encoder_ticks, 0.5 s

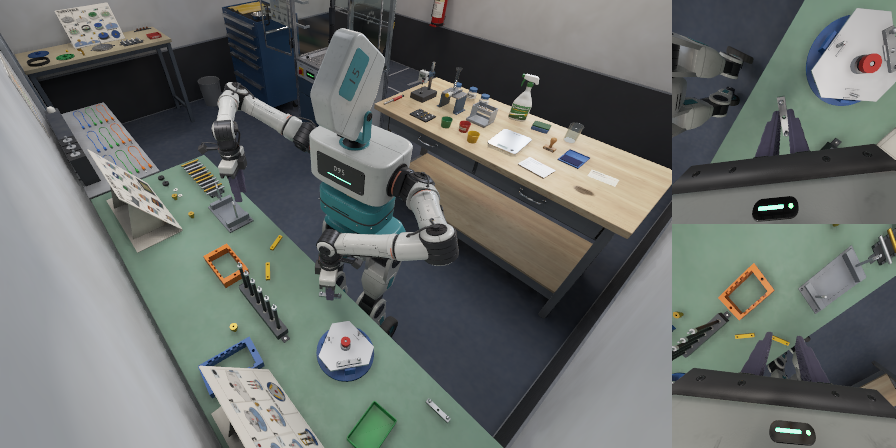R joints 143 64 -123 119 -63 94 106, 354 -294 1110, 0 0 -100, -83 -56 0, 43. L joints 111 40 -118 119 -83 70 16, 385 161 942, 0 0 -100, 84 54 0, 14. Torso joints 399. Base. Camera 874 598 1935, -54 -45 -71, -64 76 0
3680,2773,648,3407,1329,3118,3252,43,3306,2504,700,3399,1107,2839,2235,14,399,0,0,2048

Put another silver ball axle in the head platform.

3680,2773,648,3406,1329,3119,3251,43,3333,2537,678,3262,1160,2866,2570,1,399,0,0,2048
